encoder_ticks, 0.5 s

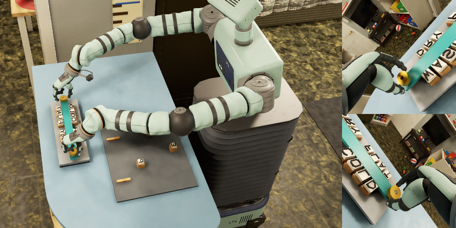R joints 84 35 -60 50 80 -62 39, 743 -153 56, 1 0 -100, 98 22 1, 22, tips 13 15 104, 13 63 105, 6 36 63. L joints 97 36 -91 51 91 -53 57, 742 138 59, 0 0 -100, -100 6 0, 12, tips -3 -22 105, 26 -57 106, 5 -37 59. Torso joints 182. Base. Camera 764 1157 1308, -25 -65 -72, -96 28 8
3004,2446,1368,2613,2954,1342,2488,22,13,15,104,13,63,105,6,36,63,3154,2452,1010,2624,3086,1445,2699,12,-3,-22,105,26,-57,106,5,-37,59,182,0,0,2048

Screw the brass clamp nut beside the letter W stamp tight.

3004,2446,1368,2613,2954,1342,2488,22,12,15,104,13,63,105,6,37,62,3154,2452,1010,2625,3086,1445,2699,0,13,-30,102,14,-48,103,5,-37,59,182,0,0,2048
